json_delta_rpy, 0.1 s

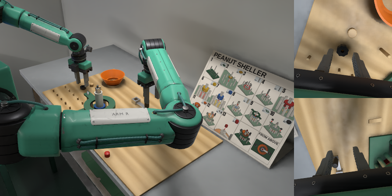R 631 -189 131, 0 0 -100, -99 13 0, 45. L 602 237 48, 0 0 -100, 16 -99 0, 44. Camera -71 -777 723, 63 55 -54, 66 -75 1

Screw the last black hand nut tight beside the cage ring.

{}
